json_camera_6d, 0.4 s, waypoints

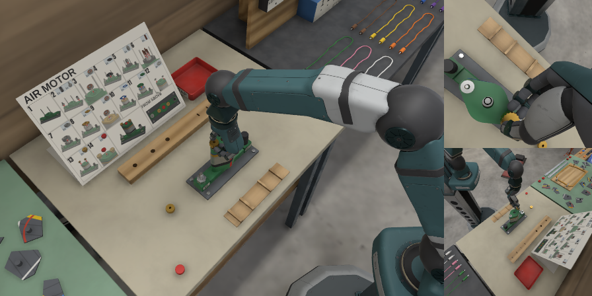R -12 -15 984, -44 12 89, 58 80 18, 15, tips 15 32 125, 21 63 125, 4 61 126. Base. Camera 964, 0 -58 -82
{"arm": {"position": [-0.012, -0.015, 0.984], "rotation": [0.690, -0.591, 0.418, 0.576, 0.798, 0.177], "gripper": 0.015, "thumb": [0.015, 0.032, 0.125], "index": [0.021, 0.063, 0.125], "middle": [0.004, 0.061, 0.126]}, "base": [0.000, 0.000, 0.000]}

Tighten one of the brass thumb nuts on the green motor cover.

{"arm": {"position": [-0.016, -0.013, 0.983], "rotation": [0.981, -0.157, 0.114, 0.153, 0.987, 0.044], "gripper": 0.007, "thumb": [0.015, 0.041, 0.125], "index": [0.021, 0.062, 0.125], "middle": [0.004, 0.062, 0.126]}, "base": [0.000, 0.000, 0.000]}
